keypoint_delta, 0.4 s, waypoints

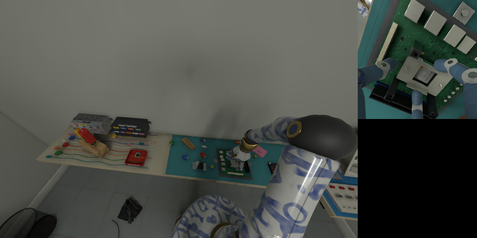R 352 715 335, -2 100 -3, 11 3 99, 61, tips 0 -43 146, 32 18 148, -31 18 147. Base. Head 25 45. Camera 754, 0 71 71, 100 0 0

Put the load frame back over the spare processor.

R500501498502501515499500486t500500500i490499498m510499498 B500500500
